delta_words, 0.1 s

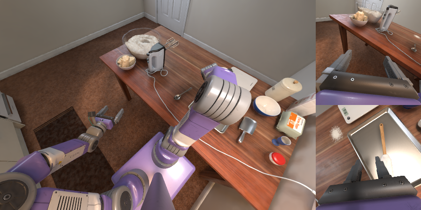R 351 562 437, 48 83 28, 42 6 -91, 41. L -264 591 287, 22 37 90, 97 -5 -22, 94. Camera 690, 0 88 48, 100 0 0

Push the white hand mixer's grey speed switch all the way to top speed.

R left 50 up 8 away 18 tipnear 1 ccw 2 tipleft 1 L right 0
